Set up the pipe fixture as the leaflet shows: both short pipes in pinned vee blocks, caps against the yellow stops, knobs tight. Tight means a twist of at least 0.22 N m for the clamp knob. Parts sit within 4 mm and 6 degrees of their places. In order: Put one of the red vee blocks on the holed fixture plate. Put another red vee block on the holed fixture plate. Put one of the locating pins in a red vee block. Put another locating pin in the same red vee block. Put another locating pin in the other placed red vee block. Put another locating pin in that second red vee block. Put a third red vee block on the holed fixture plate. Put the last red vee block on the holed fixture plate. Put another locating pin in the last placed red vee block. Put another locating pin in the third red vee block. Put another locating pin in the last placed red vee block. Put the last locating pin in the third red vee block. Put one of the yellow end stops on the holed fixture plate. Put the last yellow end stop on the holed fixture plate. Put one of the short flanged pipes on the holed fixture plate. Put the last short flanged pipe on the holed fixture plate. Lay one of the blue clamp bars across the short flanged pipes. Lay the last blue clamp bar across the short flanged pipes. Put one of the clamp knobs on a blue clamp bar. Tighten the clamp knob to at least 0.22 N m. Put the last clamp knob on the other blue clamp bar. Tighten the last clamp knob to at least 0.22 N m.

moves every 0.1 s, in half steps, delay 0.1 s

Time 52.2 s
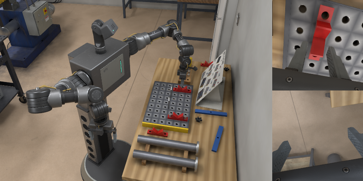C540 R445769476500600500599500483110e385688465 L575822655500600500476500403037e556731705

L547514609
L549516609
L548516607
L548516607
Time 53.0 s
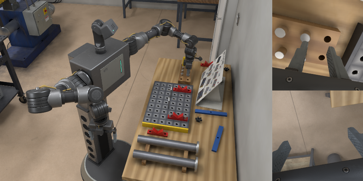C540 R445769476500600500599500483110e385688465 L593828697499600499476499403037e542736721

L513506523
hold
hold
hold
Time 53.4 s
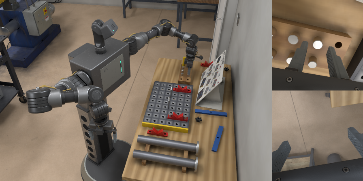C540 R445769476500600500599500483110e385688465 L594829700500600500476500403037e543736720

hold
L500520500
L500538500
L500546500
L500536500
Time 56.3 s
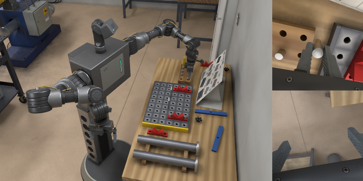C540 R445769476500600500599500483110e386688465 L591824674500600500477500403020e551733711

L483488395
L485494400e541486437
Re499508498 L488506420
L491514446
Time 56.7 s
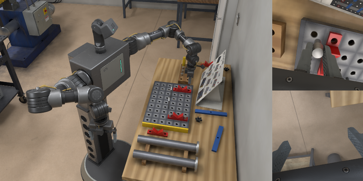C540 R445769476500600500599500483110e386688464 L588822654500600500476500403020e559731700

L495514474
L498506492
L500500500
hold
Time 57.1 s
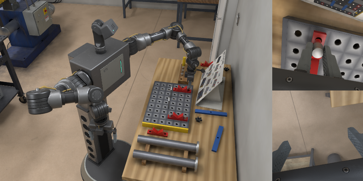C540 R445769476500600500599500483110e386689464 L587824649500600500476500403020e561732697

hold
hold
L499506498
L497514497
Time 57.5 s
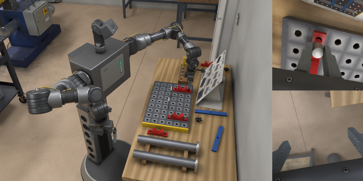C540 R445769476500600500599500483110e386689464 L587824649500600500476500403020e561732697

L497522497
L498526499
L499528498
L499528498
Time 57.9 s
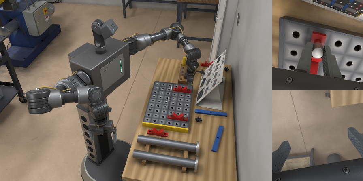C540 R445769476500600500599500483110e386689464 L587829648500600500476500403020e561734696

L498526501
L500522500
hold
L500504500
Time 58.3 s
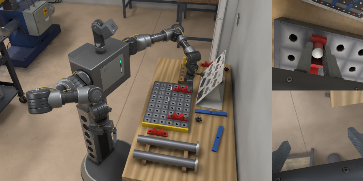C540 R445769476500600500599500483110e386689464 L587833648500600500476500403020e562735695

hold
hold
L500504500500500500515
L500504500500500500514
hold
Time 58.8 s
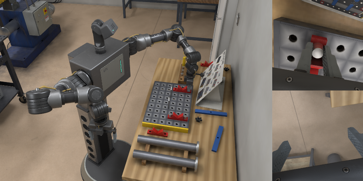C540 R445769476500600500599500483110e386689464 L587833648500600500476500403022e562736695

hold
hold
hold
L498486501500500500503
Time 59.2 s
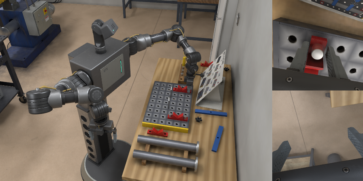C540 R445769476500600500599500483110e386689464 L587834648500600500476500403034e562736695

L499462502
L500444521
L495438551
L489450582
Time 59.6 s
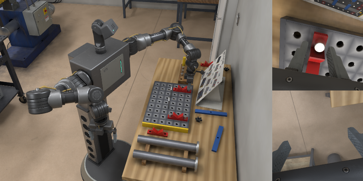C540 R445769476500600500599500483110e386689464 L587825652500600500476500403037e559733700

L488466599
L488490607
L491508608500500500500
L491518608
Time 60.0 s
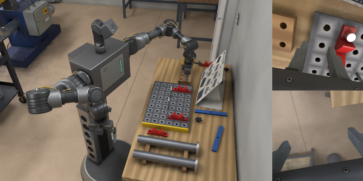C540 R445769476500600500599500483110e386689464 L584821669500600500476500403037e551733712

L490524607
L488524605
L487526603
L488522591
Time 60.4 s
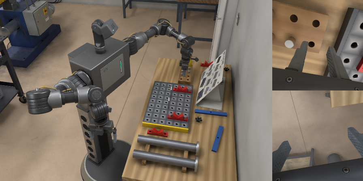C540 R445769476500600500599500483110e386689464 L582826692500600500476500403037e537737725

L491520573e463512525
L494514547e477514515
Le490508507
hold
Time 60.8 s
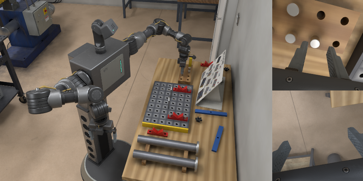C540 R445769476500600500599500483110e386689464 L581829702500600500476500403037e532739729

hold
hold
L500518500
L500538500
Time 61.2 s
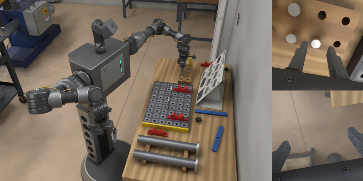C540 R445769476500600500599500483110e386689464 L581830702500600500476500403037e532739729

L501546502
L500536500
L500520500
L500508500
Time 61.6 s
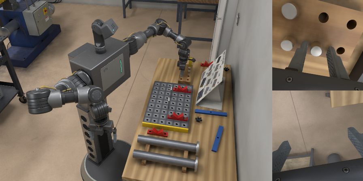C540 R445769476500600500599500483110e386689464 L581837702500600500476500403037e534738727

hold
L498500501500500500463
hold
hold
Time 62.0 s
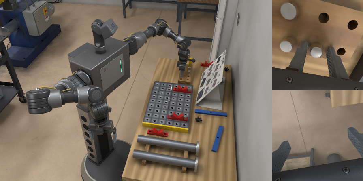C540 R445769476500600500599500483110e386689464 L581837702500600500476500403029e534738727

hold
L499496496
L499480496
L499462496
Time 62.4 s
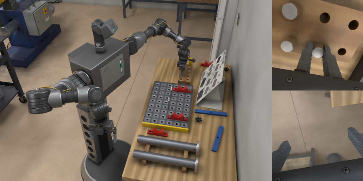C540 R445769476500600500599500483110e386689464 L581837703500600500476500403020e534738728

L501450496
L499450496
L499466496
hold
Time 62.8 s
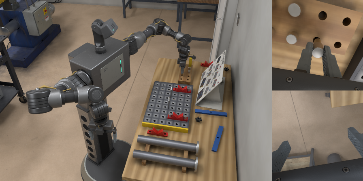C540 R445769476500600500599500483110e386689464 L581828702500600500476500403020e531738729

hold
hold
L501498502
L499496496
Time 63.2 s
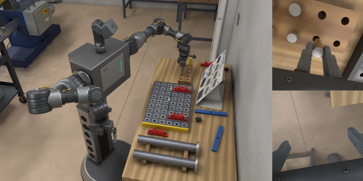C540 R445769476500600500599500483110e386689464 L581828702500600500476500403020e532738729

L489494476
L480490451
L471486425
L464484408
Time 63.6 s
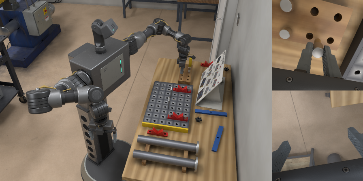C540 R445769476500600500599500483110e386689464 L579827697500600500476500403020e532738729

L460482399
L457482398
L459482397
L459484397
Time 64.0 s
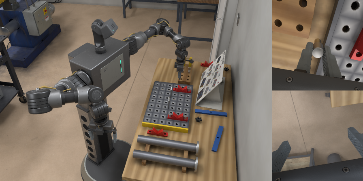C540 R445769476500600500599500483110e386689464 L571824678500600500476500403020e537736725

L460488399
Re500502500 L461494405e558482438
L469506426
L480514450
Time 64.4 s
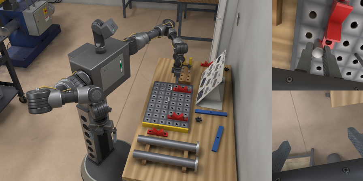C540 R445769476500600500599500483110e386689464 L564822659500600500476500403020e548734715

L487514475
hold
hold
hold
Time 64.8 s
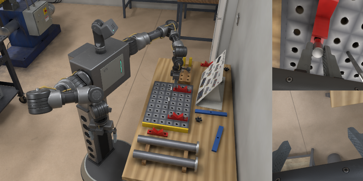C540 R445769476500600500599500483110e386689464 L562824654500600500476500403020e553733709

hold
L502508499
L502516499
L500524500
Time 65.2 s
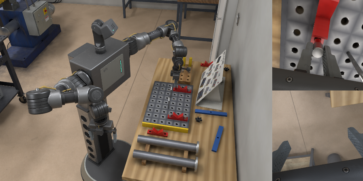C540 R445769476500600500599500483110e386689464 L562825654500600500476500403020e553733709

L500526500
L501528502
L500528500
L498524501
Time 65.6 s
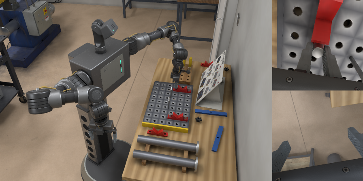C540 R445769476500600500599500483110e386689464 L562831654500600500476500403020e554735708

L500520500
hold
L500504500
hold
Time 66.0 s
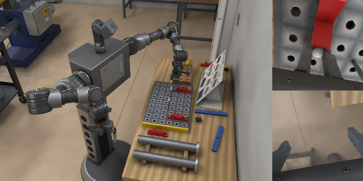C540 R445769476500600500599500483110e386689464 L562833654500600500476500403020e554736707

hold
L500504500500500500515
L500504500500500500514
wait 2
L500494500500500500510
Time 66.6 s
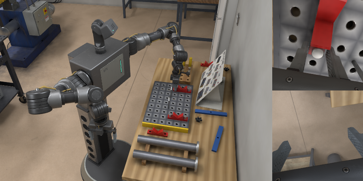C540 R445769476500600500599500483110e386689464 L562834654500600500476500403034e554736707

L498470494
L497444482
L498432447
L496438412e548464425
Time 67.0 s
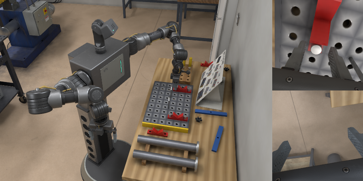C540 R445769476500600500599500483110e386689464 L562827652500600500476500403044e555733706

L494454388e561460392
L491468376
L482482376
L476492376
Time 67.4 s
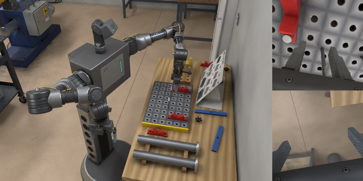C540 R445769476500600500599500483110e386689464 L561819634500600500476500403044e564728690

L470500376
L468504376e524496361
L464508377e513496361
L461508380498502501500
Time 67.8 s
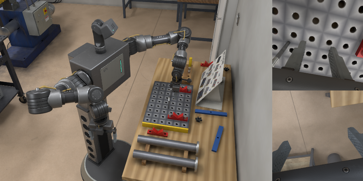C540 R445769476500600500599500483110e386689464 L555819607500600500476500403044e572726656

L451508383
L444510387
L433514394500500500500
L426518398e467500366
